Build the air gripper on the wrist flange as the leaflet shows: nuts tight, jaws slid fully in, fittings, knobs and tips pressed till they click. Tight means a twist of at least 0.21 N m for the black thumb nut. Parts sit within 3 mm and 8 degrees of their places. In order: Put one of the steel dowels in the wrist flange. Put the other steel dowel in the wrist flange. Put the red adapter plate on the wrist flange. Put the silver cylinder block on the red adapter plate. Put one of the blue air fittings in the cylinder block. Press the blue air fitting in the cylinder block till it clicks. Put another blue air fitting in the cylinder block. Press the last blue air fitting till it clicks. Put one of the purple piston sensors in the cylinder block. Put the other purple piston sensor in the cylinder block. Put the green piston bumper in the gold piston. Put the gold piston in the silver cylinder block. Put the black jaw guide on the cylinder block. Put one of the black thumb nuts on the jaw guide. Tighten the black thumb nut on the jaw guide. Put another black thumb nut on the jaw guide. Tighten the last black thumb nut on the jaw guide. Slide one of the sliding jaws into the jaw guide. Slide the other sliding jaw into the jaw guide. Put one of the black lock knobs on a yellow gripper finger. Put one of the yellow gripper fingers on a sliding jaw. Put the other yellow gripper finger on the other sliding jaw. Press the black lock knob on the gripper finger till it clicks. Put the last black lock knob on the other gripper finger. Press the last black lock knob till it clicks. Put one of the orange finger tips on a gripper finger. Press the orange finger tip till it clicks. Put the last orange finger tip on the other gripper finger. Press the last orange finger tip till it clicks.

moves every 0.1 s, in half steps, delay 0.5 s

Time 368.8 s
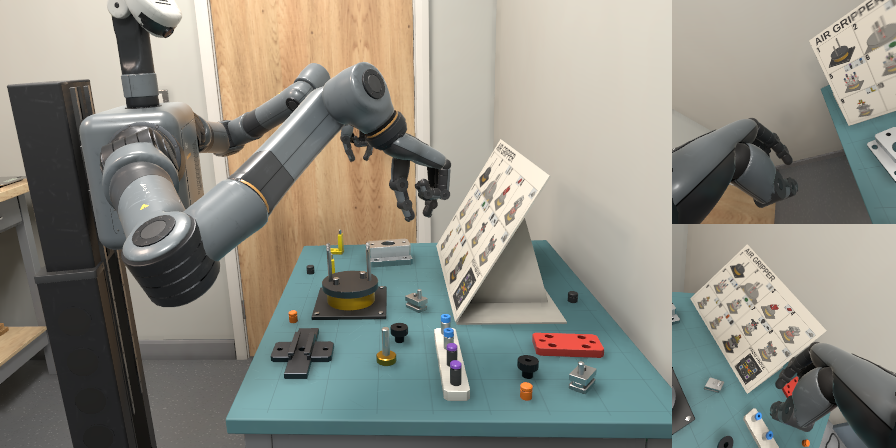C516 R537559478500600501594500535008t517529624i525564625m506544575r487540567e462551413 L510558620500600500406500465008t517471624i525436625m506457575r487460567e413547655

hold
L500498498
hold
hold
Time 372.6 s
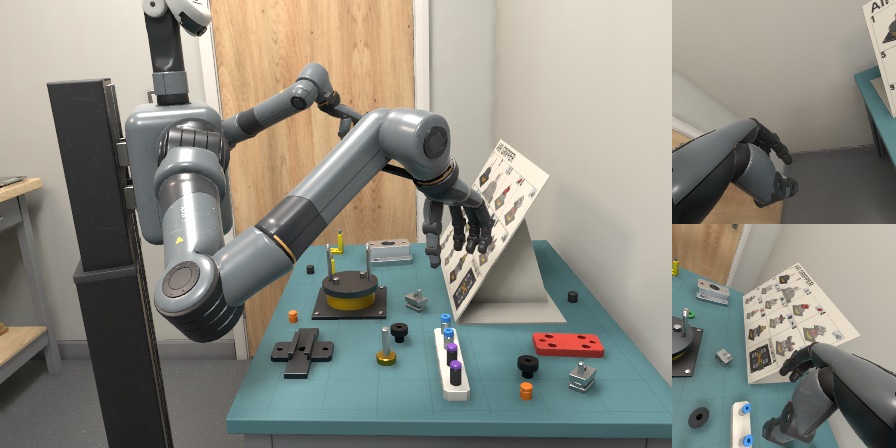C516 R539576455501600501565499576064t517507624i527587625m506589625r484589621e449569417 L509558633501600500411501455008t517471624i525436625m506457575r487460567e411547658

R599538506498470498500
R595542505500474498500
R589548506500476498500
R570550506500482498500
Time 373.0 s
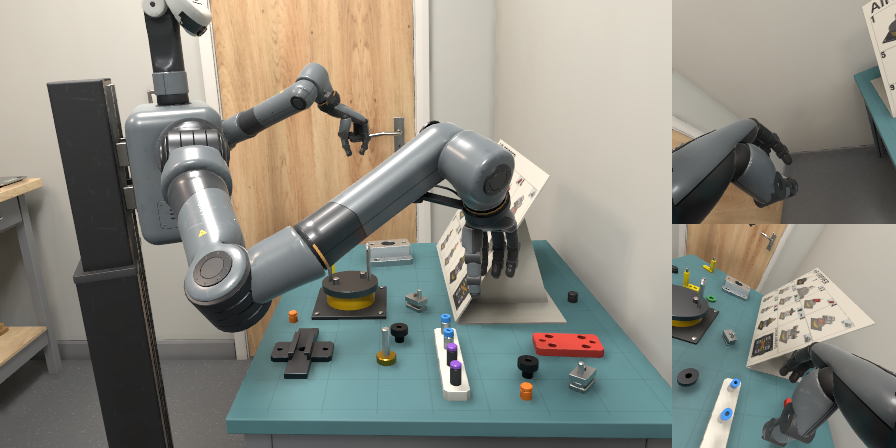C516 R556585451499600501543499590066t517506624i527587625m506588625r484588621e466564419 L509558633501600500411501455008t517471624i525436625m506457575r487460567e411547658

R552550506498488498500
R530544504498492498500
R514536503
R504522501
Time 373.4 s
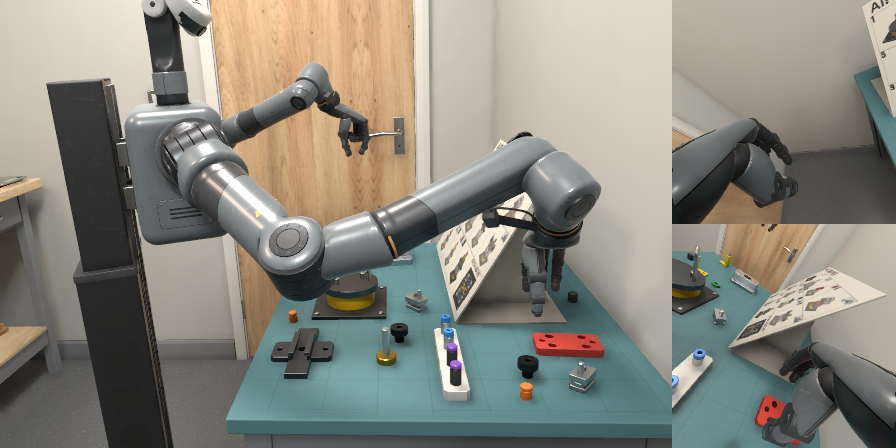C516 R576594452499600501524499597066t517506624i527587625m506588625r484588621e488559431 L509558633501600500411501455008t517471624i525436625m506457575r487460567e410547658

hold
hold
hold
R500500498
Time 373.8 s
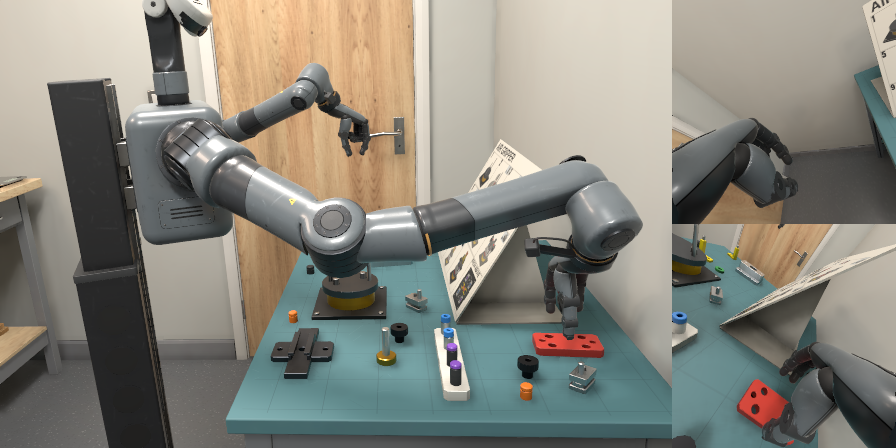C516 R583604453500600501517499599066t517506624i527587625m506588625r484588621e496558440 L509558633501600500411501455008t517471624i525436625m506457575r487460567e410547658

R503504496
R503508495498502498500
R501512496
R498512498498502500500
R500510500
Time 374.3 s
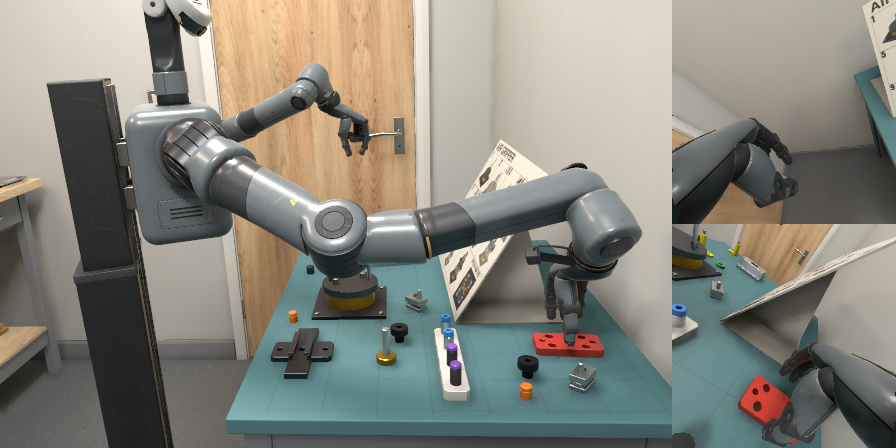C516 R583605452500600500517500599066t517506624i527587625m506588625r484588621e496558440 L509558633501600500411501455008t517471624i525436625m506457575r487460567e411547658

R500510500
R500510500
R500512500
R500512500
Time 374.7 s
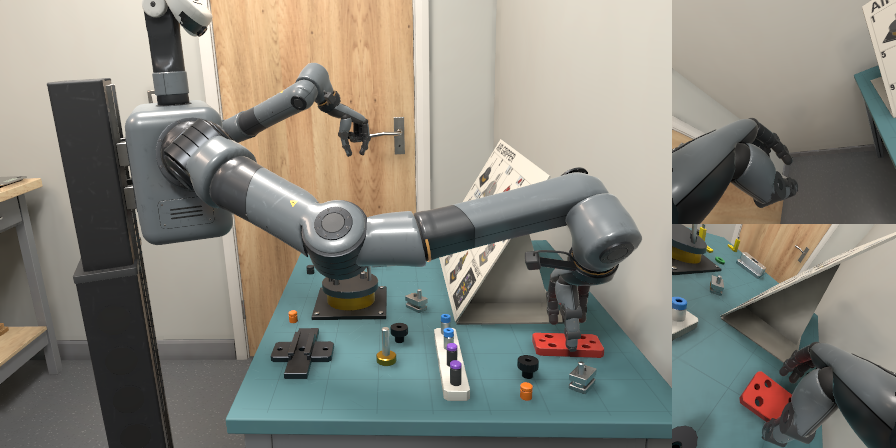C516 R584607451501600499518501598066t517506624i527587625m506588625r484588621e496559440 L509558633501600500411501455008t517471624i525436625m506457575r487460567e411547658

R500512500
R500510500
hold
hold
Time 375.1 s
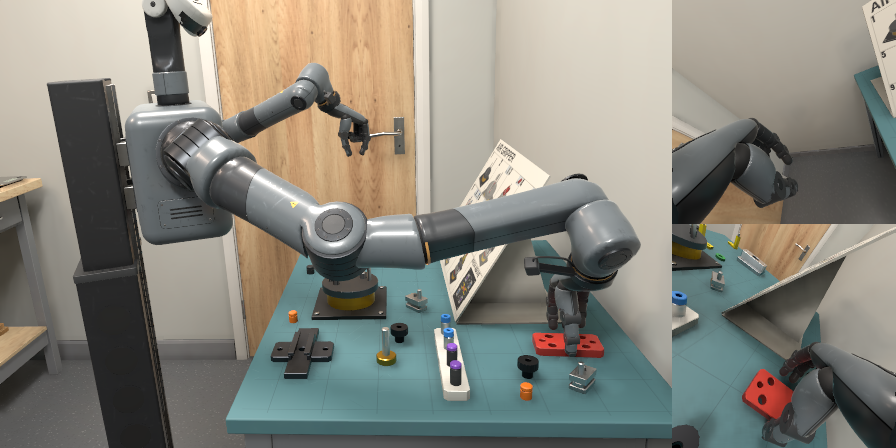C516 R584610451501600499518501598066t517506624i527587625m506588625r484588621e496560440 L509558633501600500411501455008t517471624i525436625m506457575r487460567e411547658

Ri500499500m500499500r500499500
Rt500503500i500495500m500495500r500495500
R500500500
Rt500503500i500495500m500495500r500495500
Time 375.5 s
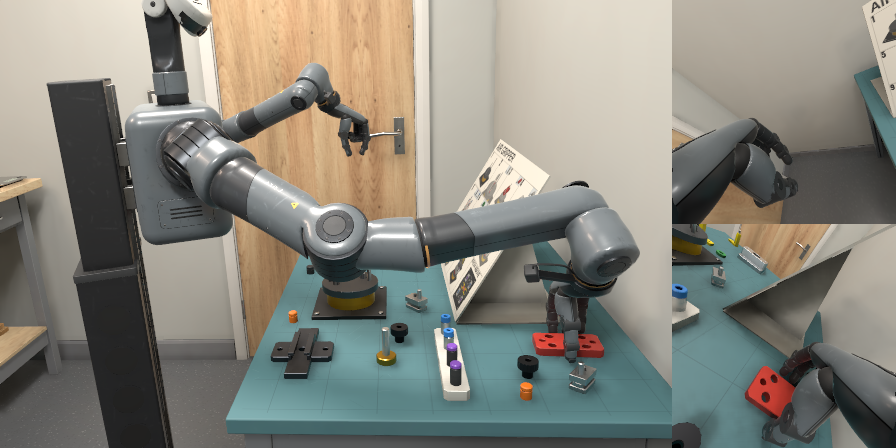C516 R584612451501600499518501598066t517506624i527587625m506588625r484588621e496560441 L509558633501600500411501455008t517471624i525436625m506457575r487460567e411547658

Rt500503500i500495500m500495500r500495500
Rt500503500i500495500m500495500r500495500
Rt500504500i500495500m500495500r500495500
Ri500501500m500495500r500495500
Rt500504500i500502500m500495500r500495500
Rt500505500i500496500m500499500r500495500
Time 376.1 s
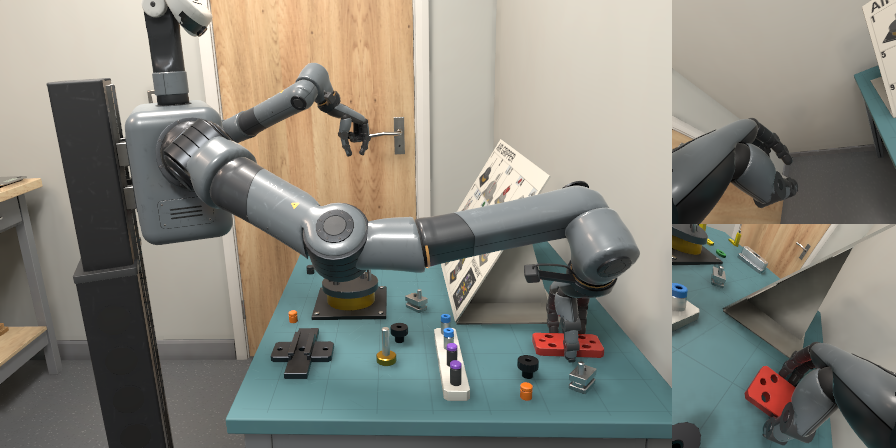C516 R584612451501600499518501598057t517508624i527582625m506583625r484583621e496560441 L509558633501600500411501455008t517471624i525436625m506457575r487460567e411547658

Rt501516498i499489499m500497499r500498500
Rt502526496i499485498m500494498r500497499
Rt502527495i499487497m500493498r500496499
Rt502528494i499484497m500490498
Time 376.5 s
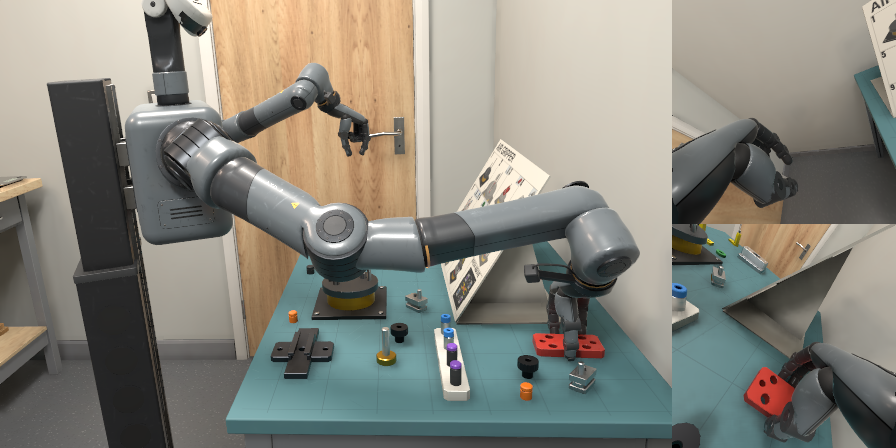C516 R584612451501600499518501598051t517511624i526579625m506577625r485577621e496560441 L509558633501600500411501455008t517471624i525436625m506457575r487460567e411547658

hold
hold
Rt501528494
hold
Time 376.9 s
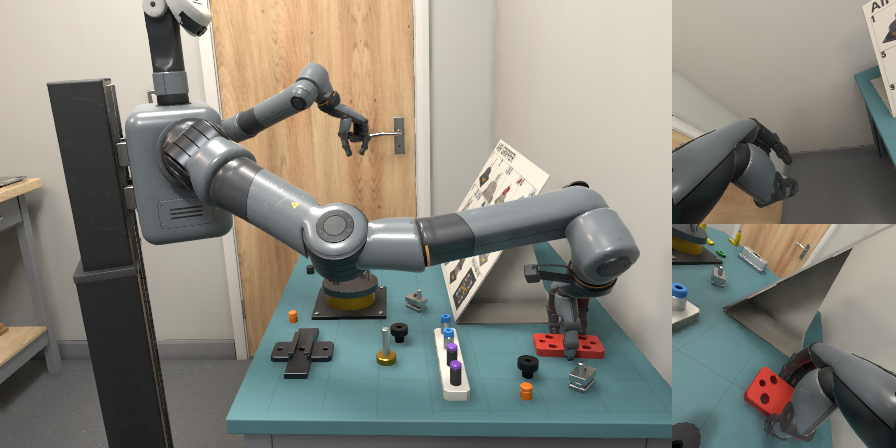C516 R584612451501600499518501598046t517513624i526576625m506576625r485576621e496560441 L509558633501600500411501455008t517471624i525436625m506457575r487460567e411547658

R500490500
R500478500
R500462500
R498450500
R498440500
R498438500502500500500
R500444500
R500454500
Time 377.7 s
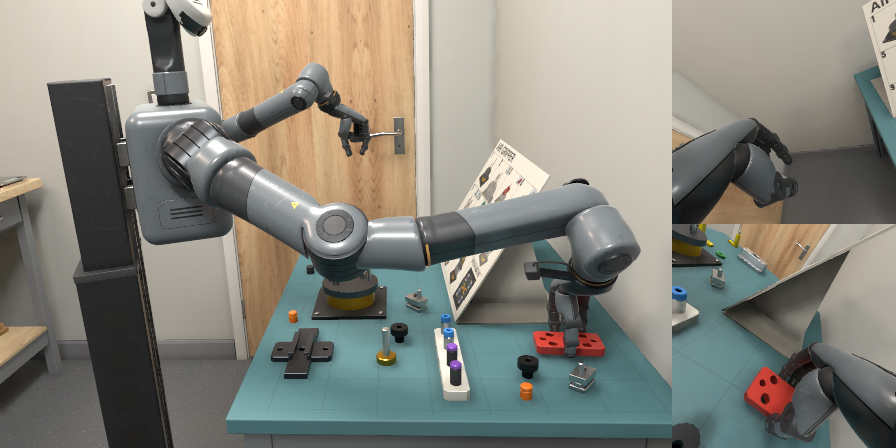C516 R584609451501600499518501598046t517513624i526576625m506576625r485576621e496559440 L509558633501600500411501455008t517471624i525436625m506457575r487460567e411547658

R500468500
hold
hold
hold
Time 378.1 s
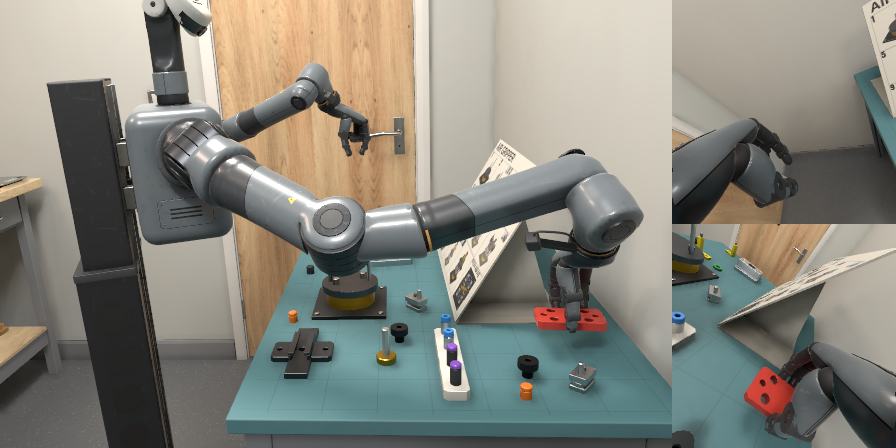C516 R584597451501600500518500598046t517513624i526576625m506576625r485576621e496556438 L509558633501600500411501455008t517471624i525436625m506457575r487460567e411547658

B499500498
B493500489
R498498500 B484500472
R493496495 B475501455
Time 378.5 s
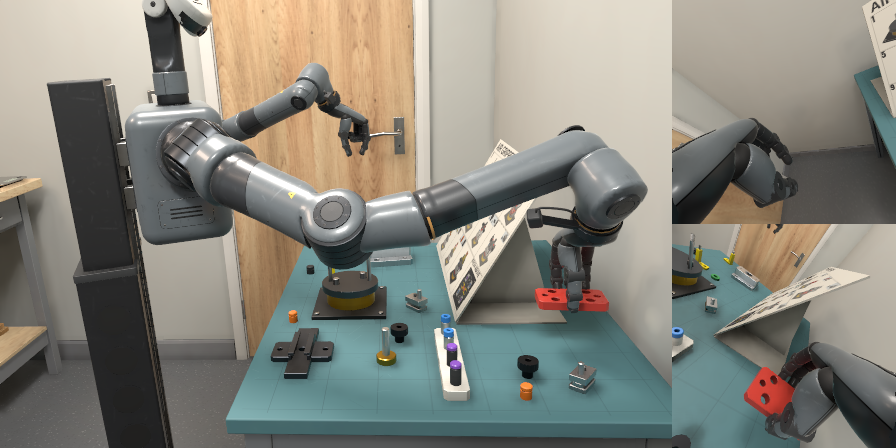C516 R584592451501600500518500598046t517513624i526576625m506576625r485576621e497554438 L509558633501600500411501455008t517471624i525436625m506457575r487460567e411547658

L493494493 B467502441
R491496492 B462502433
L496498497 B460503432
R500496502 L500500502 B461502434
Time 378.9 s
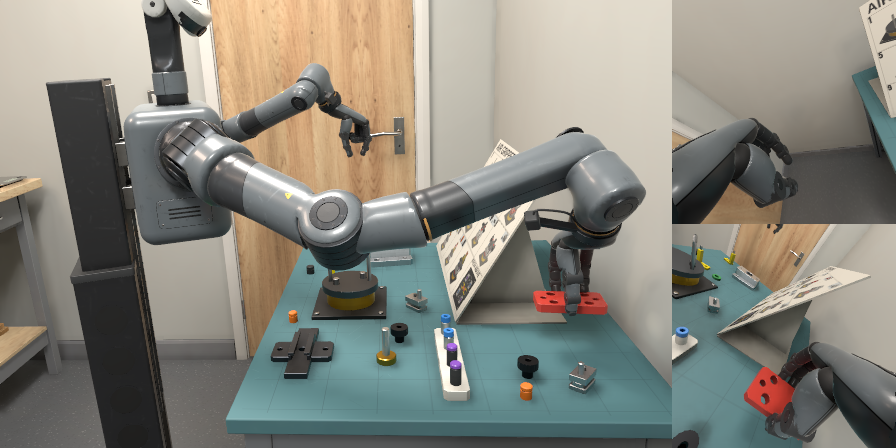C516 R579592446500600499521501598046t517513624i526576625m506576625r485576621e491554434 L510559630500600500409500458008t517471624i525436625m506457575r487460567e412547657

B464502441
B470501452
B479501465
R504500503 L502502502 B489500483
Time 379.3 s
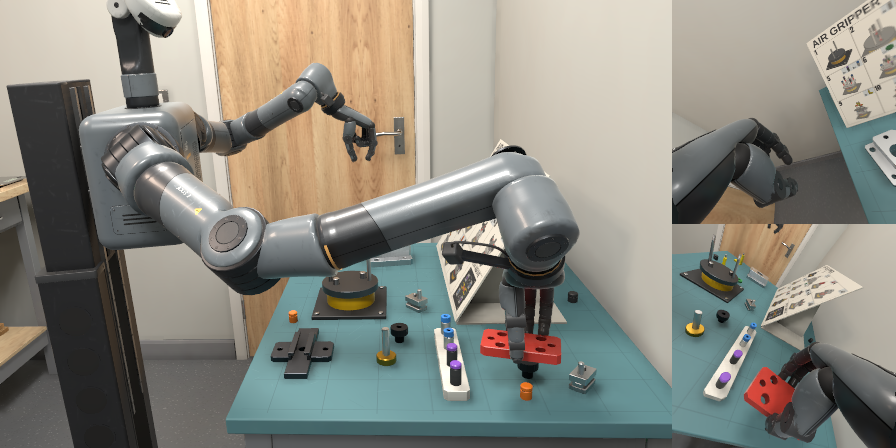C516 R544592410500600500540500592046t517513624i526576625m506576625r485576621e456554417 L512558604501600500403501476008t517471624i525436625m506457575r487460567e422547650

R507500505 L505504505
R509500506
Rt503528495 L503502505
hold
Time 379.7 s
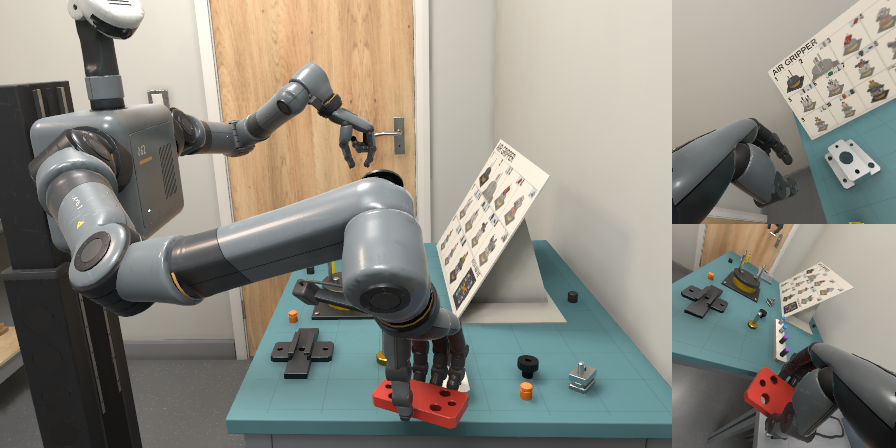C516 R511591387501600500553500585046t517513624i526576625m506576625r485576621e426554408 L509558584501600500400501491008t517471624i525436625m506457575r487460567e427547644

hold
hold
hold
hold
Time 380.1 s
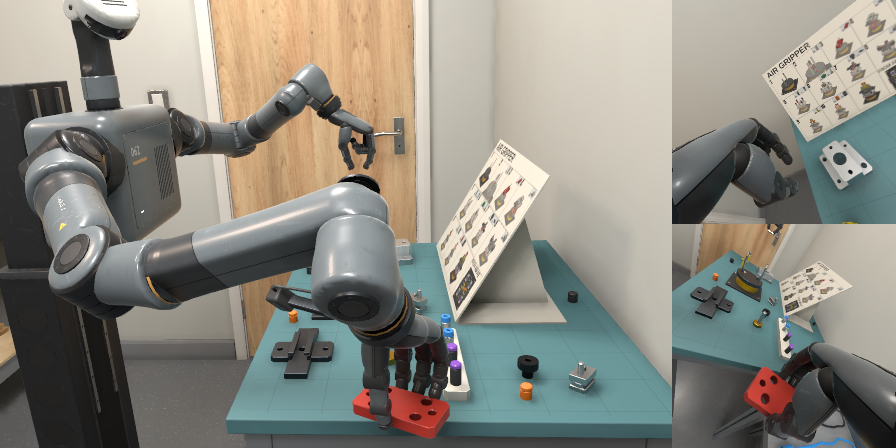C516 R511592388500600500554500584046t517513624i526576625m506576625r485576621e425554408 L509558585500600500400500491008t517471624i525436625m506457575r487460567e427547644

hold
R498498502
R497494516
R496490532500498500500
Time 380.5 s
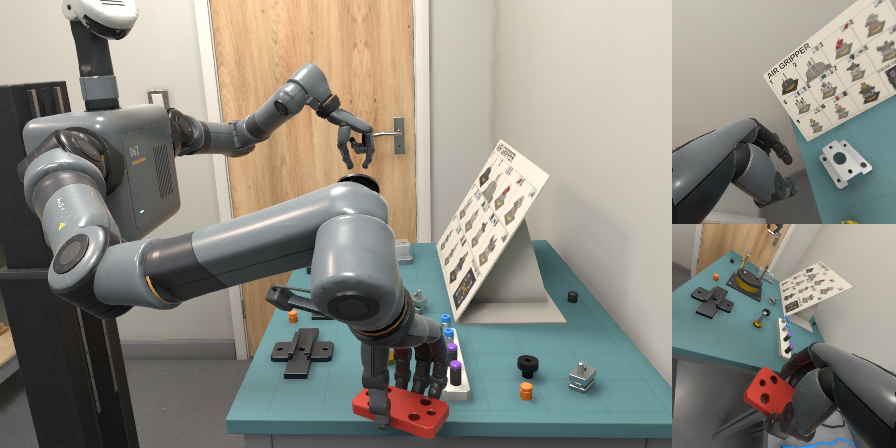C516 R511592387500600500554500584046t517513624i526576625m506576625r485576621e425554408 L509558584501600500400501491008t517471624i525436625m506457575r487460567e427547644

R494486552500496500500
R492484572500494500500
R490480590500492500500
R490478602500490500500
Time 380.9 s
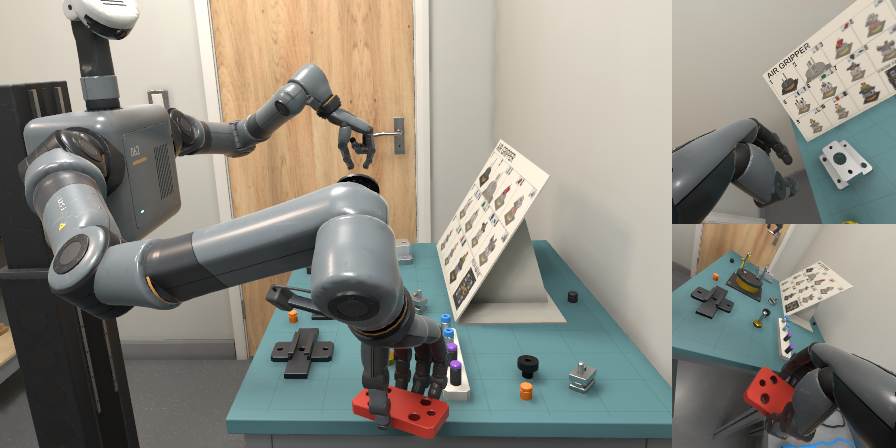C516 R510591389500600500554500584046t517513624i526576625m506576625r485576621e424555407 L509558584501600500400501492008t517471624i525436625m506457575r487460567e427547644

R489476608500488502500
R488476610500488502500
R488476610502488500500
R488478612502486500500
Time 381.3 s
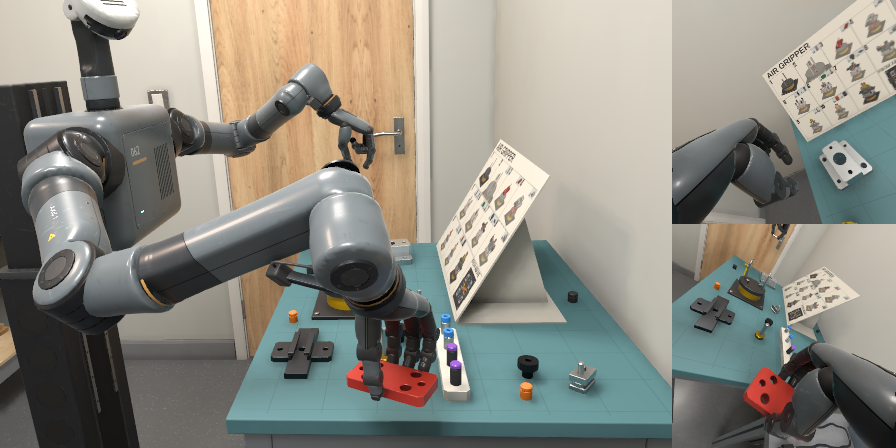C516 R509588403501600499550500586046t517513624i526576625m506576625r485576621e419560407 L509558584501600500400501492008t517471624i525436625m506457575r487460567e427547644

R488476612500484500500
R488474610500484500500
R488476610502486500500
R490476610502486500500
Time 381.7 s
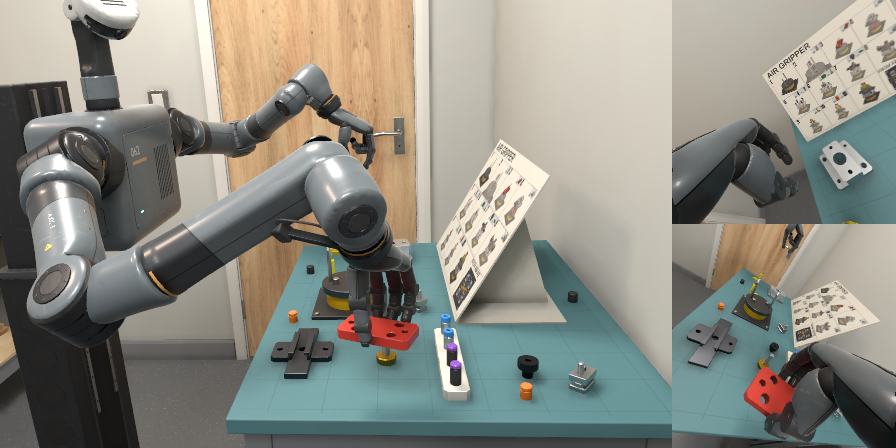C516 R507583427500600499542500591046t517513624i526576625m506576625r485576621e417564408 L509558584501600500400501492008t517471624i525436625m506457575r487460567e427547644

R490476610500486500500
R488476610500486500500
R488476610502486500500
R490474608502486500500
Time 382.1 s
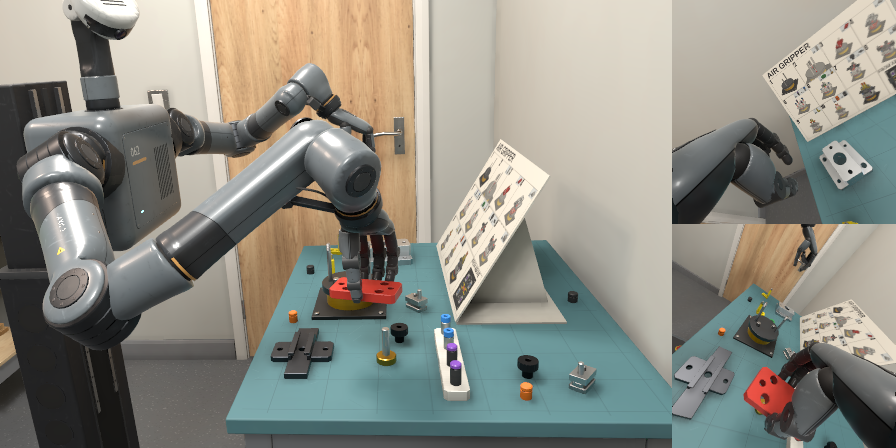C516 R504578451500600500532500595046t517513624i526576625m506576625r485576621e421566411 L509558584501600500400501492008t517471624i525436625m506457575r487460567e427547644

R490474608500488500500
R488476610500488500500
R487480605500490498500
R489488594500492498500
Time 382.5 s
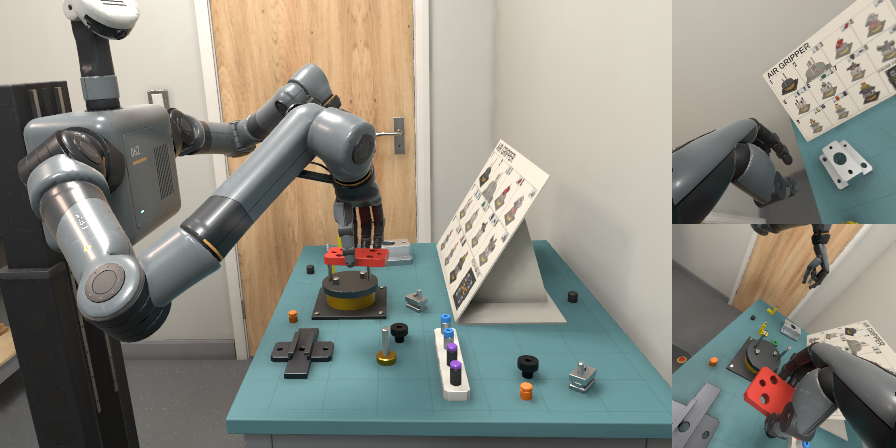C516 R502573475500600500522500598046t517513624i526576625m506576625r485576621e430566417 L509558584501600500400501492008t517471624i525436625m506457575r487460567e427547644

R494516558502494500500
R500544522502494500500t501528494i499485497
R500550502
R498538498
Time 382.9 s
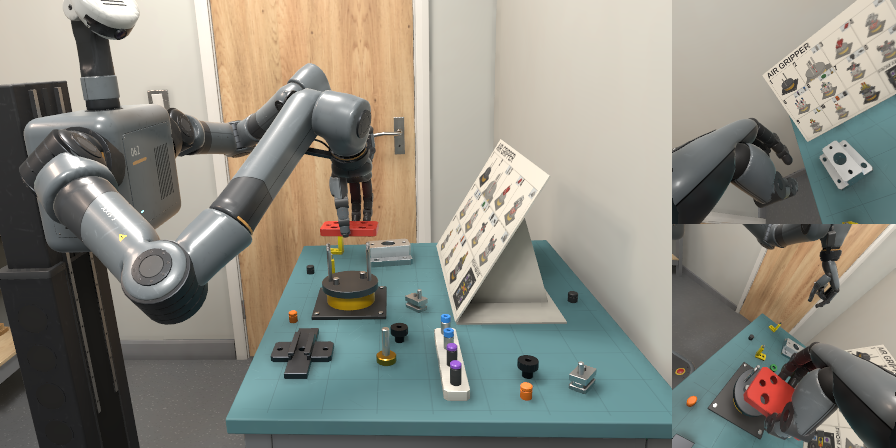C516 R499568498500600500513500599046t517513624i526576625m506576625r485576621e440564426 L509558584501600500400501492008t517471624i525436625m506457575r487460567e427547644

R500518500
hold
hold
hold
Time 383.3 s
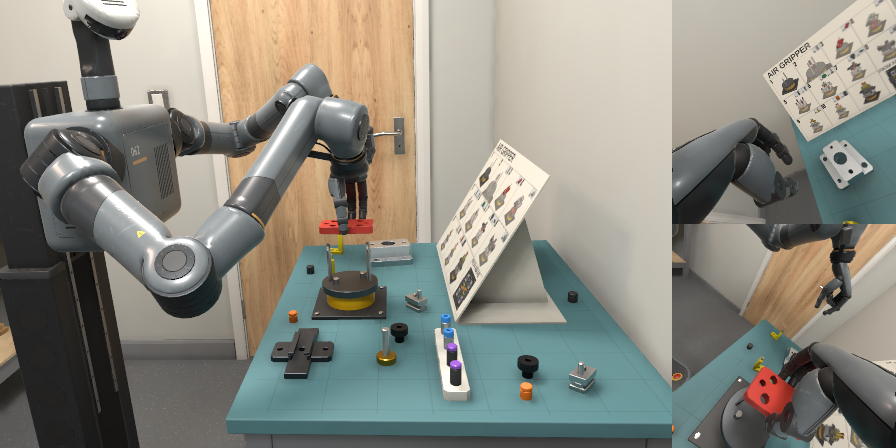C516 R499575506500600500509500600046t517513624i526576625m506576625r485576621e441567429 L509558584501600500400501492008t517471624i525436625m506457575r487460567e427547644

hold
R498500502500500498500
R497500504
R499504504500500498500
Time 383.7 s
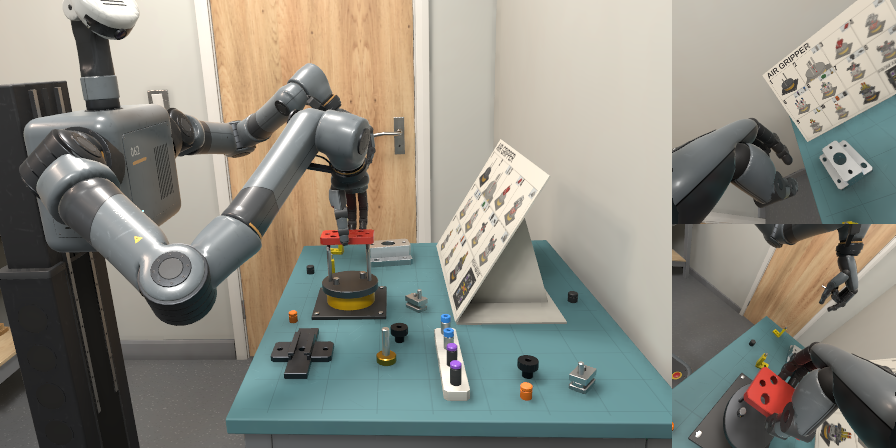C516 R499577506500600500509500600046t517513624i526576625m506576625r485576621e440568429 L509558584501600500400501492008t517471624i525436625m506457575r487460567e427547644

R500508502
R500510500
R500510498
R500510500
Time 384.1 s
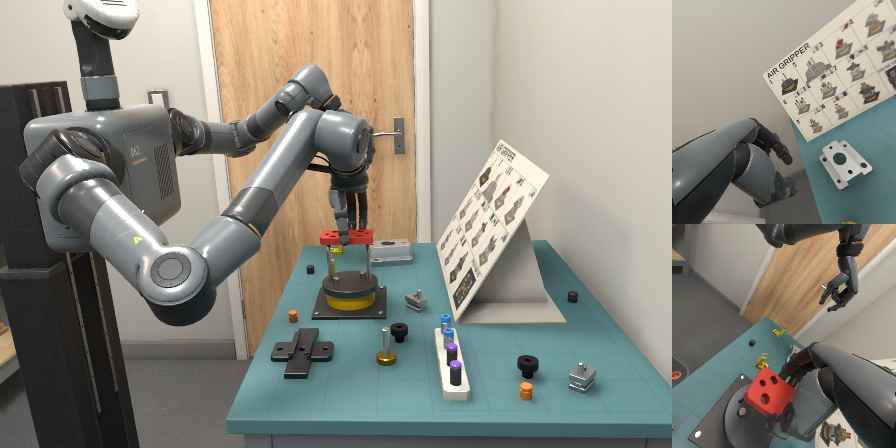C516 R498577506501600500509500600046t517513624i526576625m506576625r485576621e440569429 L509558584501600500400501492008t517471624i525436625m506457575r487460567e427547644

R500510500
R498510500
R498512500
R500510500
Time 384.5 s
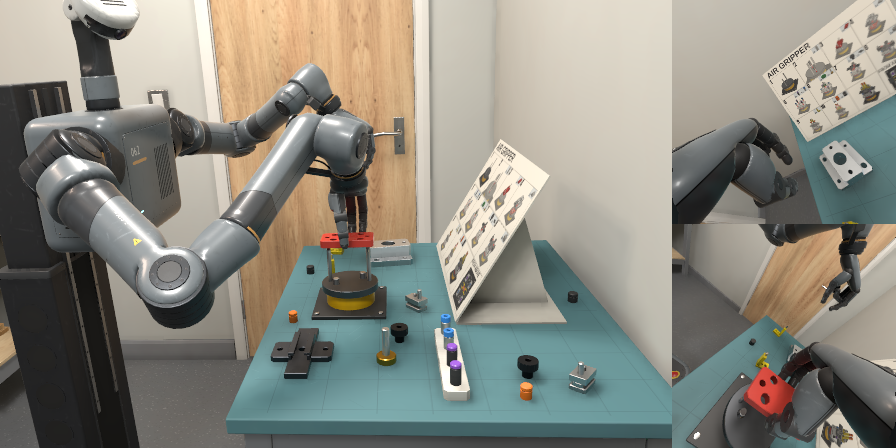C516 R499580507501600501509499600046t517513624i526576625m506576625r485576621e439569429 L509558584501600500400501492008t517471624i525436625m506457575r487460567e427547644

R500510500
R500510500
R500510500
R500510500
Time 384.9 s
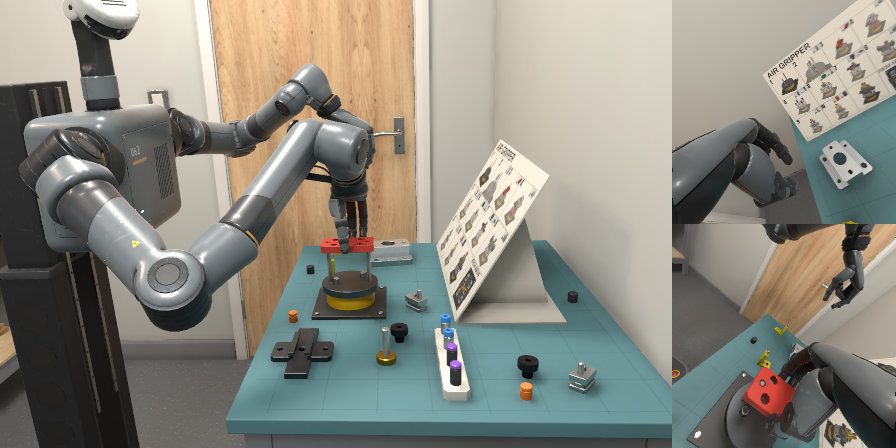C516 R498582507501600501509499600046t517513624i526576625m506576625r485576621e438571429 L509558584501600500400501492008t517471624i525436625m506457575r487460567e427547644

R498510500
R498510500
R500510500
R500510500
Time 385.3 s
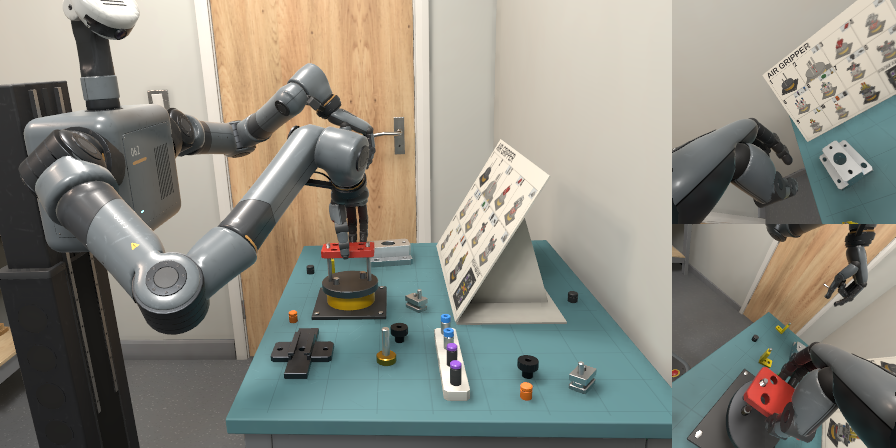C516 R499585507501600501509499600046t517513624i526576625m506576625r485576621e438571429 L509558584501600500400501492008t517471624i525436625m506457575r487460567e427547644

R500510500
R500510500
R500510500
R500510500
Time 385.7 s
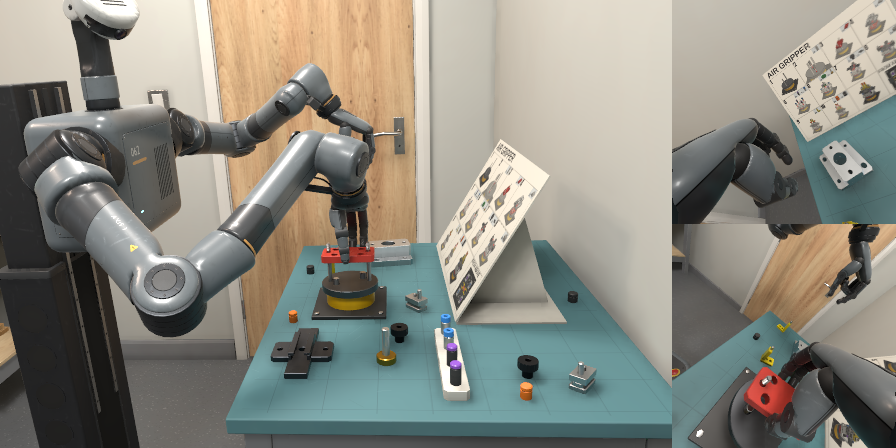C516 R498587507501600501509499600046t517513624i526576625m506576625r485576621e437572429 L509558584501600500400501492008t517471624i525436625m506457575r487460567e427547644

R498510500
R498512500
R500512500t503528494i499485497m500491497r500497500
R500510500
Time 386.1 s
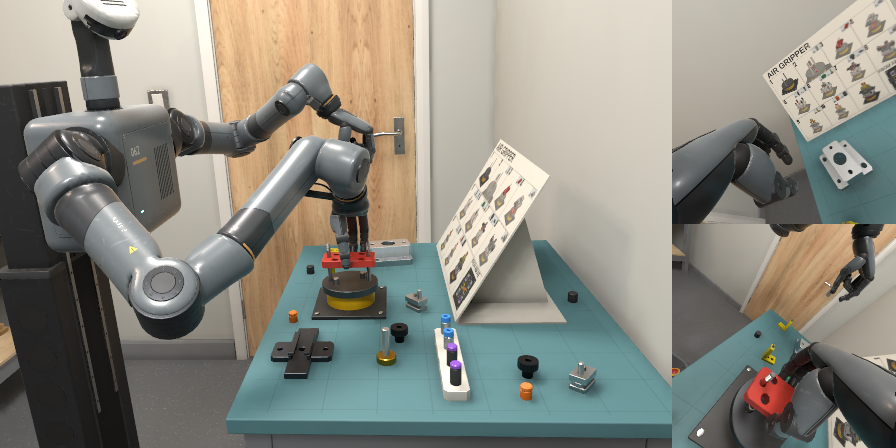C516 R499590507501600501509499600046t517513624i526576625m506576625r485576621e436573429 L509558584501600500400501492008t517471624i525436625m506457575r487460567e427547644

R500508500
R500510500
R500510500
R500510500
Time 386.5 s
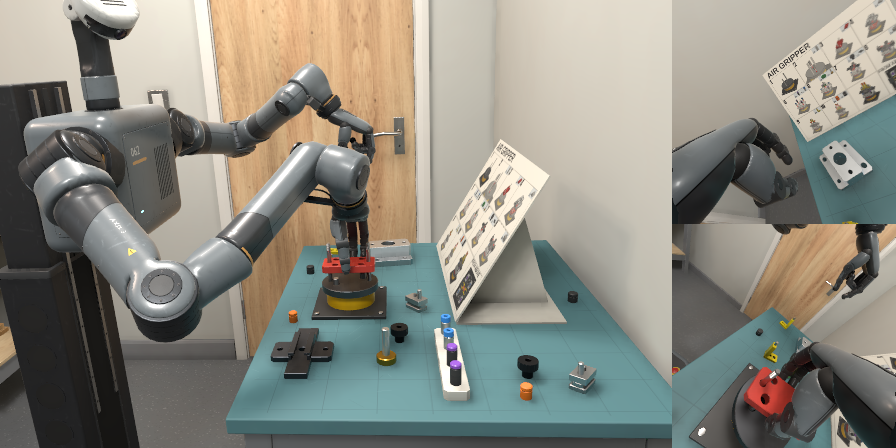C516 R498592507501600501509499600046t517513624i526576625m506576625r485576621e435574429 L509558584501600500400501492008t517471624i525436625m506457575r487460567e427547644

R500510500
R498510500
R498510500
R500510500i499485497r500496499
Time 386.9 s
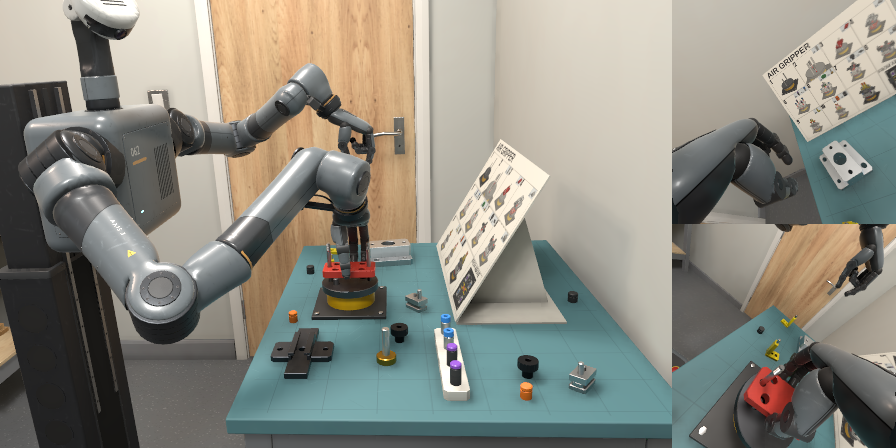C516 R498595507501600501509499600046t517513624i526576625m506576625r485576621e435575429 L509558584501600500400501492008t517471624i525436625m506457575r487460567e427547644

R500510500
R500506500
hold
hold
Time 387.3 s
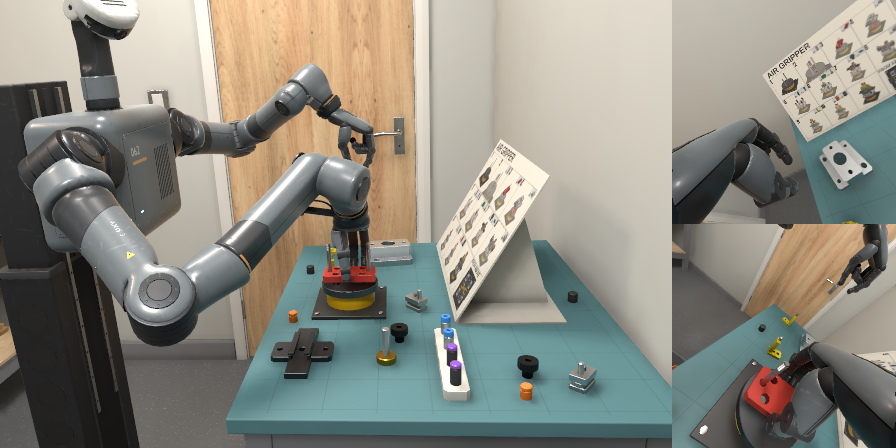C516 R498597507502600501509499600046t517513624i526576625m506576625r485576621e434576429 L509558584501600500400501492008t517471624i525436625m506457575r487460567e427547644

R500504500t501514498i500492499m500495499r500498500
Rt500501500i500499500m500499500r500500501
Rt500499500i500501500m500501500r500501500
Rt500499500i500502500m500502500r500502500
Rt500499500i500503500m500503500r500503499
